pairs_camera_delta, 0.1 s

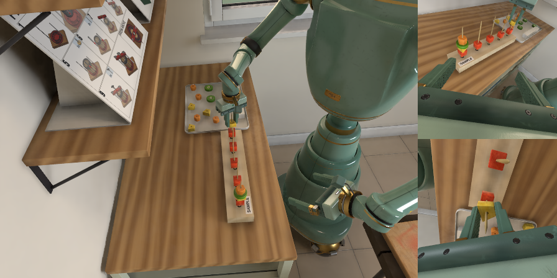R 90 -68 1210, 7 69 72, -88 37 -28, 27. L 279 144 874, -58 -13 81, 73 -52 44, 110. Camera 1719, -6 -69 -72

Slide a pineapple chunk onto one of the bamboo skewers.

R: position x=+1 y=+4 z=+4 rotation rx=+0.0 ry=+0.0 rz=+0.1 grip=-3 | L: position x=+0 y=+0 z=+0
